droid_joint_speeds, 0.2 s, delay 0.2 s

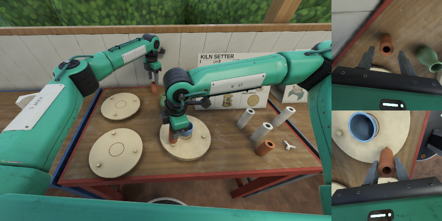R joints 103 21 -95 123 -80 84 -8, 398 -11 951, 0 0 -100, -95 -32 0, 35. L joints 92 11 -89 46 90 -92 -13, 787 116 925, 0 0 -100, -74 -67 0, 54. Torso joints 555. Base. Camera 136 4 1346, 68 4 -73, 6 -100 0

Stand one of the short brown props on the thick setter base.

[-0.13, 0.00, -0.13, 0.04, -0.21, -0.09, 0.04, 1.00, 0.00, 0.00, 0.00, 0.01, 0.00, 0.00, 0.00, 0.51, 0.001, 0.000, 0.000, 0.00]
